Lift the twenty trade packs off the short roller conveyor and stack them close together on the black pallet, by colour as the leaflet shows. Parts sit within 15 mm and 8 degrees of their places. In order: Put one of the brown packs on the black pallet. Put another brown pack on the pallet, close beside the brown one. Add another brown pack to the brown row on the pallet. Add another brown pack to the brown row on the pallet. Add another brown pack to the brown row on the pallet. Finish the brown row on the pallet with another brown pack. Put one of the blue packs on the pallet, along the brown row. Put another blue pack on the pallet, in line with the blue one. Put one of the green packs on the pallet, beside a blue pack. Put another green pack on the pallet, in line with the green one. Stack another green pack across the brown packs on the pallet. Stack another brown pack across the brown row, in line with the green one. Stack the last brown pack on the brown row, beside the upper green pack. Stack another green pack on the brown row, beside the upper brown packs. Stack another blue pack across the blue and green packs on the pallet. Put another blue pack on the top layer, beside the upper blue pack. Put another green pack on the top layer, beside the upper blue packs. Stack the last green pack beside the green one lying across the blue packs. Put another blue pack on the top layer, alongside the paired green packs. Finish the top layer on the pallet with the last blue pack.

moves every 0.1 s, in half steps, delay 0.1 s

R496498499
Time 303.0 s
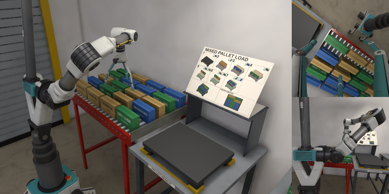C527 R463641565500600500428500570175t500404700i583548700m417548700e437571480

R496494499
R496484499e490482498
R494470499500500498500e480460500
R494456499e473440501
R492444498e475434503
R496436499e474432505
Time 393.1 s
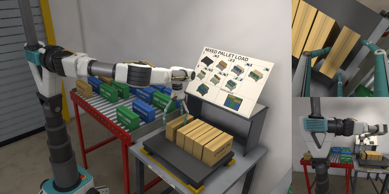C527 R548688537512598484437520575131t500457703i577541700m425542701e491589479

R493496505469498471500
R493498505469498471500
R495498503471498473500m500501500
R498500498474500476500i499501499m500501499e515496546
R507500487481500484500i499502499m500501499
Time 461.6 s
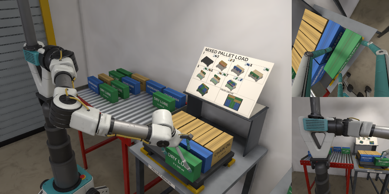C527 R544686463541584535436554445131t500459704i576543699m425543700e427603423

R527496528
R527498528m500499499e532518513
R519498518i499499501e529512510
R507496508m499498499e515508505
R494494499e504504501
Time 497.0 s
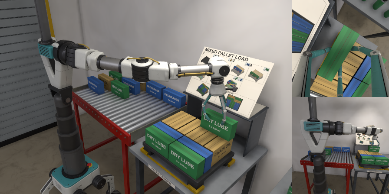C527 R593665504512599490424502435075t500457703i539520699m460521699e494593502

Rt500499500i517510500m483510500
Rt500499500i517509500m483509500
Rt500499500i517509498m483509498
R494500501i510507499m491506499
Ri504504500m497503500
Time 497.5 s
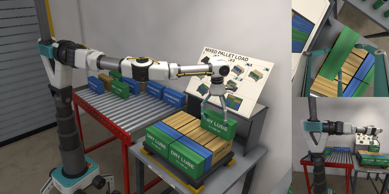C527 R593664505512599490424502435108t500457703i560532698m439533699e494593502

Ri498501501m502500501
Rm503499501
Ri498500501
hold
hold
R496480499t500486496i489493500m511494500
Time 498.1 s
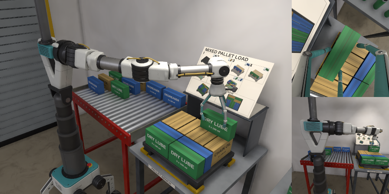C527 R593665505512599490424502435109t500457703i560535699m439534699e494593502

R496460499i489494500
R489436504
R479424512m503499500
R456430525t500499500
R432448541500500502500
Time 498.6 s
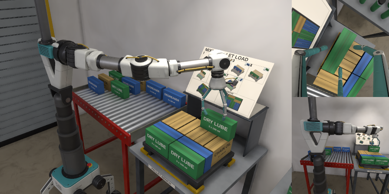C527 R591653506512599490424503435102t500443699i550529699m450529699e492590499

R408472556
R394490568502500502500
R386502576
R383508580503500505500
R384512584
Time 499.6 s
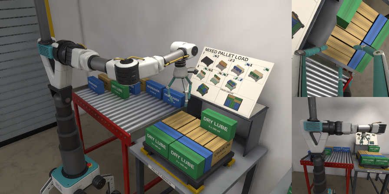C527 R546655540510599491424502435102t500443699i550529699m450529699e479587480

R402516598504500503500
R405514601
R409514603503500505500
R412516606503500505500
R416516609
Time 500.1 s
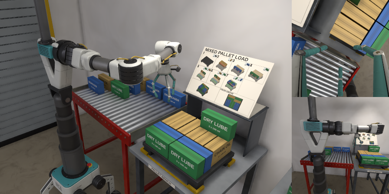C527 R526659562508599493424502435102t500443699i550529699m450529699e484589486

R420516610504500503500
R423514613e547518569
R425514613e547514579
R430514618502500502500
R434516619504500503500
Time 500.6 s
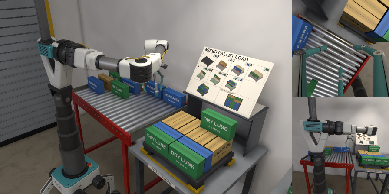C527 R510663587507600494424502435102t500443699i550529699m450529699e494593504

R438516622
R440516620
R445514623502500502500
R449514626504500503500
R453514627e516516620
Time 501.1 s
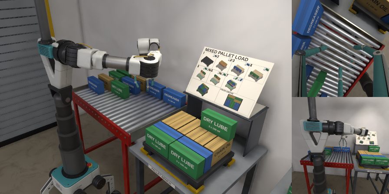C527 R498667615505600496424501435102t500443699i550529699m450529699e502599530

R455516627
R461514629504500501500
R464516631
R468516632
R470516633504500501500
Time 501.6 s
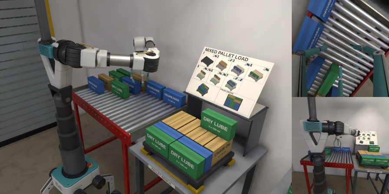C527 R490671644504600497424501435102t500443699i550529699m450529699e502603559

R476514632
R480514633504500501500
R482514633
R484514634504500501500
R489514632
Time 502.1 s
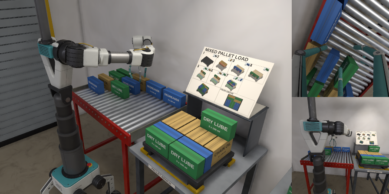C527 R485674673502600498424500435102t500443699i550529699m450529699e494604586

R492514633
R497516630504500499500
R498514624
R501512604504500499500
R500506580
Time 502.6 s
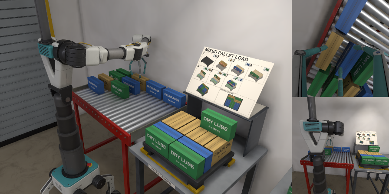C527 R485678701501600499424500435102t500443699i550529699m450529699e475603613

R501502545
hold
hold
hold
hold
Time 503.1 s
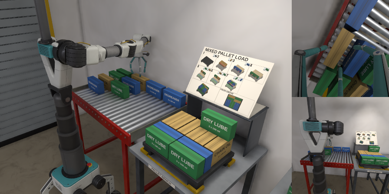C527 R485679707501600500424501435102t500443699i550529699m450529699e470602618

R496498499
hold
R496510499
R496530499502500500500
R496552499
R496564499
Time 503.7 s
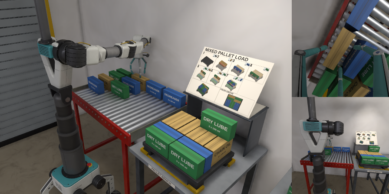C527 R485683707501600501424501435102t500443699i550529699m450529699e469604618

R498562500
R498552502
R500534502
hold
hold
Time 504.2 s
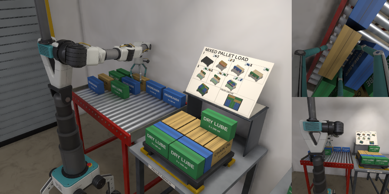C527 R486694708501600501424501435102t500443699i550529699m450529699e466609620

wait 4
R496498497
hold
hold
hold
Rt500513500i491494500m509495500
Rt500515500
Rt500511502
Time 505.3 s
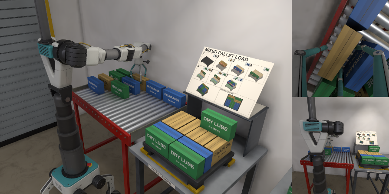C527 R486694708501600501424502435091t500449700i545526699m455526699e466609620

Rt500508502
Rt500507502i499500500
Rt500509501
Rt500511501
Ri499498500m501498500
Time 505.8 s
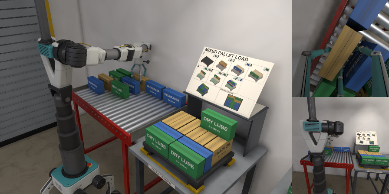C527 R486694708501600501424502435078t500459702i541525700m459525699e466609620

Ri498496500m501496500
Ri498493500m502493500
Ri497491500m502491500
Ri497490499m503489500
hold
R498492498
R498464498
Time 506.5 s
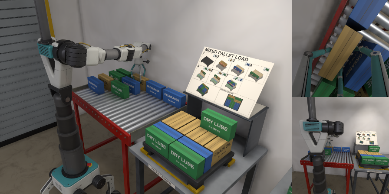C527 R486694708501600501424502435077t500459704i541523700m459523700e466609619

R498428500
R496388499
R495364497
R494360499
R496372499
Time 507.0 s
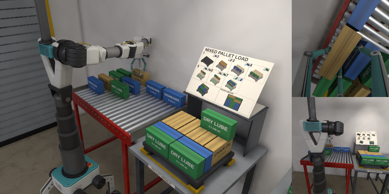C527 R486676708501600501424502435077t500458704i541522699m459522700e471599618

R494412499
hold
hold
hold
hold
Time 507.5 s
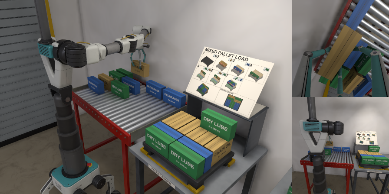C527 R486662708501600501424502435077t500458704i541522699m459522700e471594618

R498488479
R503482456
R510480422
R514480397
R515484379
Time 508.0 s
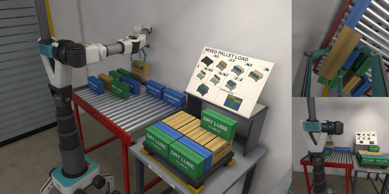C527 R487660699502600501424502435077t500458704i541522699m459522700e482595606

R515488370
R515492370
R515494370
R517492371
R517492369
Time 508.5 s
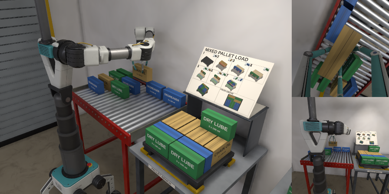C527 R492659671502600502424503435077t500458704i541522699m459522700e498597579

R519492369
R521494372
R523494372
R525494372
R525492372
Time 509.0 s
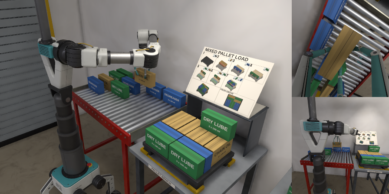C527 R497659643502600502424502435077t500458704i541522699m459522700e503598551

R527492373
R529492373500498500500
R531492374
R533492374
R535492374
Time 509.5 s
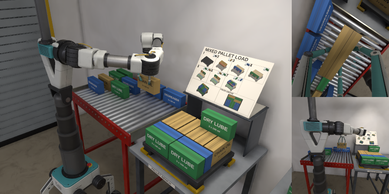C527 R504658615502600502424503435077t500458704i541522699m459522700e501596522

R537492375
R540494376
R542492378
R546492379
R550492380
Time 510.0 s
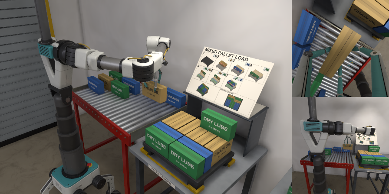C527 R513658587501600502424502435076t500458704i540522699m460522700e491592497

R555494383
R561494386
R566494389
R575494395
R580494400498500498500
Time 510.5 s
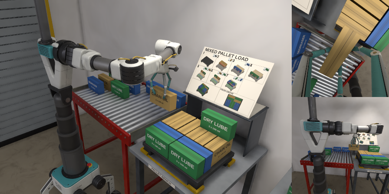C527 R527657562501600502424502435076t500458704i540522699m460522700e481588483

R590494413
R598494424501500496500
R605494440
R605494457
R591494474
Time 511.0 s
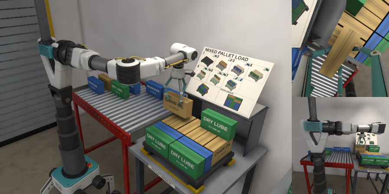C527 R549657544502600503424503435076t500458704i540522699m460522700e482588484

R570496486
R538494494
hold
R500492500
hold
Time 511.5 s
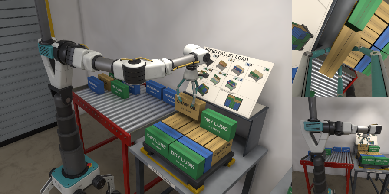C527 R561658542502600502424503435076t500458704i540522699m460522700e485590489

hold
hold
hold
R495494503
hold
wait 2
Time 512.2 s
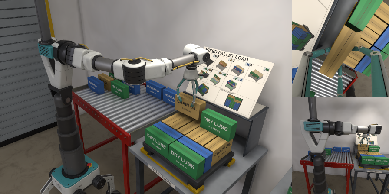C527 R561657542502600502424503435076t500458704i540522699m460522700e486590489

hold
R502500492502500502500
R507510485503500505500
R508522483503500505500
R504528489503500505500
R501526494
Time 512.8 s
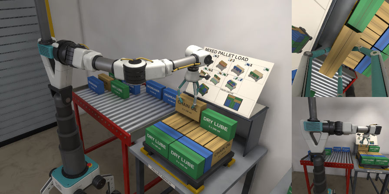C527 R563661540500600504424502435076t500458704i540522699m460522700e486591490

R498520498500500500500
hold
hold
hold
R496496501
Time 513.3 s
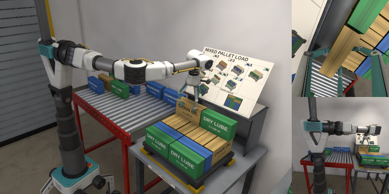C527 R563664540499600504424502435076t500458704i540522699m460522700e486591490

hold
Rt500501500i512507500m488507500
Rt500501500i517510500m483510500
Rt500499500i517509500m483509500
R496500499t500499500i517509498m483509498
R496500499i508504499m492504499
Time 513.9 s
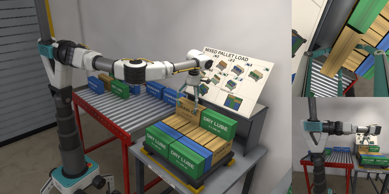C527 R563664540499600504424502435104t500458704i558533699m441532700e486591490

Ri502502500m497502500
Rm503500500
hold
hold
hold
R498480500t500491495i484491500m515492500
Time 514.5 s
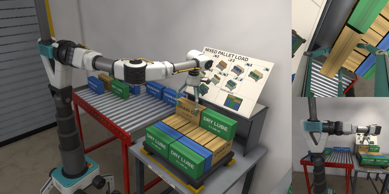C527 R563665540499600504424502435108t500458704i561535699m440534699e486591490

R498462502t500485495i489494500m510494500
R487438503m508496500
R471426510
R444428523t500498500
R422440539498500500500
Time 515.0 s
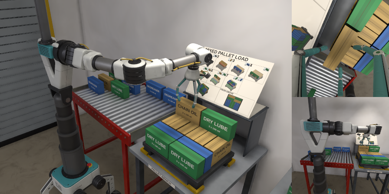C527 R559653541500600504424502435101t500443699i549528699m451529699e485589488

R403464555
R393480570
R391496579
R394502586
R397508591
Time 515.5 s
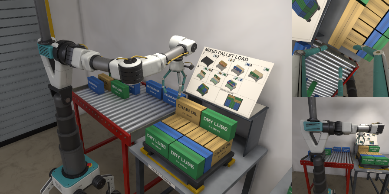C527 R538649556500600503424502435101t500442699i549528699m451529699e482588485

R399512593500500500500
R401516594
R402516596
R406516597
R406516597
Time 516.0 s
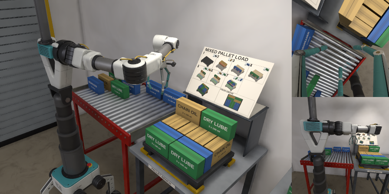C527 R517653577501600502424502435101t500442699i549528699m451529699e488591492

R408518599500502502500e540520564
R408518599e539524576
R410516600e540522584
R408518599500500500500e536530589
R410516600e534528599
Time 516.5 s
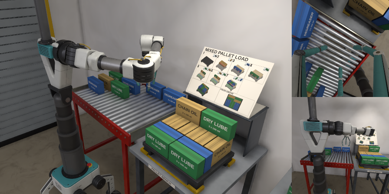C527 R497657599501600502424502435101t500442699i549528699m451529699e497597510

R409516601
R411516602
R411516604
R411516604
R413518604
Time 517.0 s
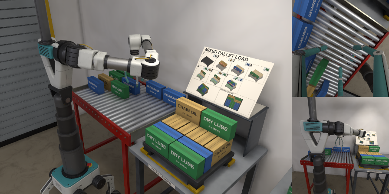C527 R478662621501600502424502435101t500442699i549528699m451529699e503604537

R413518602
R415518603
R415516603
R415516605
R413516604500500498500
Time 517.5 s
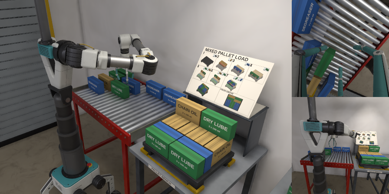C527 R460666644500600501424501435101t500442699i549528699m451529699e500609567

R413518604
R415518605
R415518605
R417516605
R417518605
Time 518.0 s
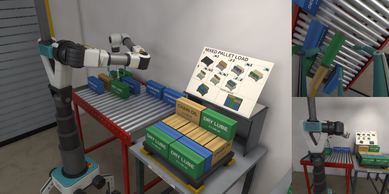C527 R442670668501600501424501435101t500442699i549528699m451529699e488612594

R417518605
R417516605
R417516605
R417518605
R419520602
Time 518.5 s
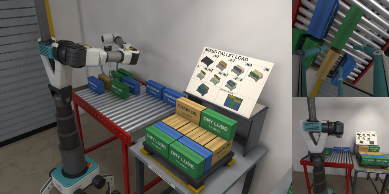C527 R424675691501600500424501435101t500442699i549528699m451529699e470612616

R425520597
R436518581
R451516559
R470510535
hold
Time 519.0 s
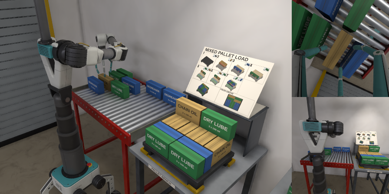C527 R411679708501600501424501435101t500442699i549528699m451529699e453610628

hold
R498498500500502500500
hold
hold
hold
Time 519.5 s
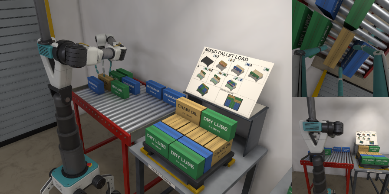C527 R411679708501600501423501436101t500442699i549528699m451529699e452610629

R498498498
hold
R498510498
R498530500
R498552500
R498564500
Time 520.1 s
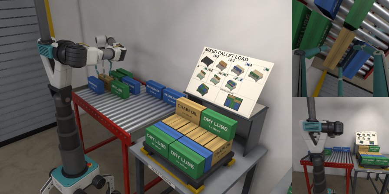C527 R411683708501600501423501436101t500442699i549528699m451529699e452613628

R500562500
R502552502
R502536502
R500518502
hold
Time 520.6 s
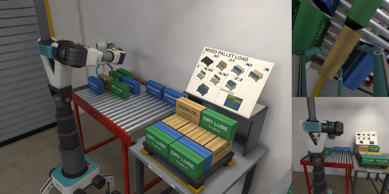C527 R412694709501600501423501436101t500442699i549528699m451529699e450617628

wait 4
R498500498
hold
hold
hold
R498498500t500515500i491495500m509495500
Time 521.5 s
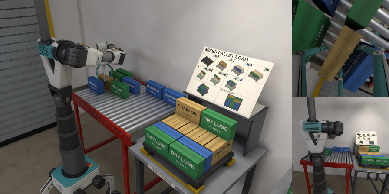C527 R412694708501600501423501436101t500442699i549528699m451529699e451618628

Rt500514501
Rt500510502
Rt500508502
Rt500509501
Rt500511501
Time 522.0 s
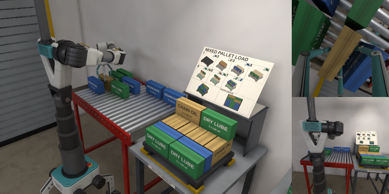C527 R412694709501600501423502436079t500458701i541524699m459524699e451618628

Rt500512500m500499500
Rt500512500i499497501m500497500
Ri499495501m501494500
Ri498492501m501491500
Ri498489500m502489499
Ri498488499m502487499
hold
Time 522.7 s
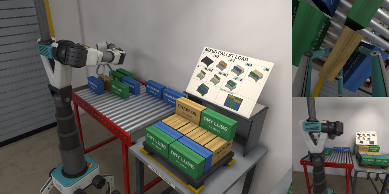C527 R412694708501600501423502436077t500461703i541525700m459525700e451618628

R498494500
R500464500
R500428500
R498388500
R494366499
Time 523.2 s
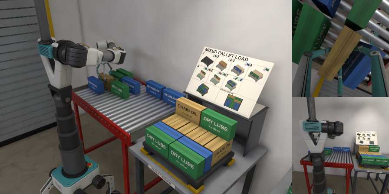C527 R412687708501600501423501436077t500459703i541523700m459522700e452613628

R496364499
R496374499
R496414499
hold
hold
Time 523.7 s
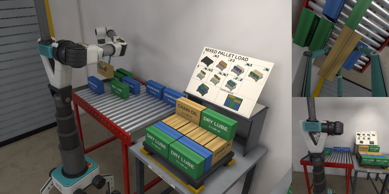C527 R412663709501600501423502436077t500459703i541523700m459522700e453601630

hold
R510492480
R525486458
R545482432
R559482412
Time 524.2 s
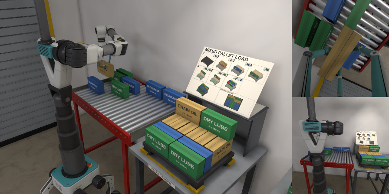C527 R415661705501600501423502436077t500459703i541522700m459522700e460602626

R569484396e600498421
R575488387e600494413
R575490385e596498404
R576494383498498500500e589504398
R575494385
